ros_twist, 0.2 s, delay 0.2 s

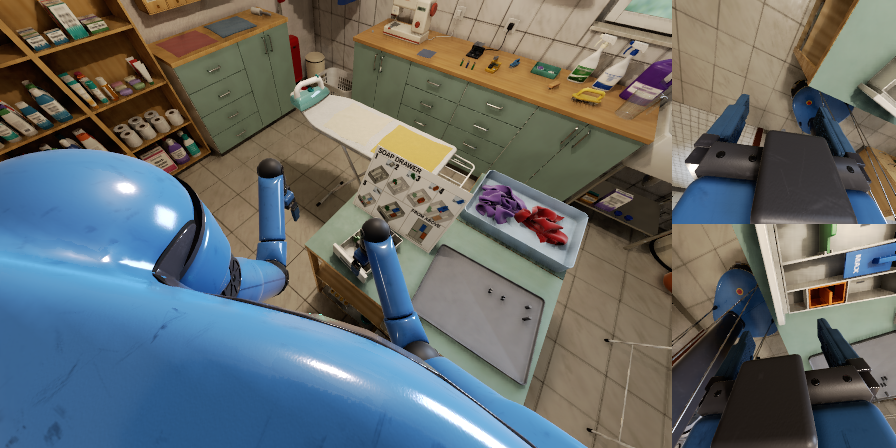R 397 68 161, 0 0 -100, 93 -37 0, 91. L 439 429 182, 0 0 -100, 0 -100 0, 94. Base. Camera 91 31 905, 46 23 -86, 45 -89 0

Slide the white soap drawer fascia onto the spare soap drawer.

right_twist: {linear: {x: -0.033, y: -0.140, z: 0.001}, angular: {x: 0.00, y: 0.00, z: 0.00}}
right_gripper: {position: 0.094}
left_twist: {linear: {x: 0.000, y: 0.000, z: 0.000}, angular: {x: 0.00, y: 0.00, z: 0.00}}
left_gripper: {position: 0.094}
cmd_vel: {linear: {x: 0.000, y: 0.000}, angular: {z: 0.00}}
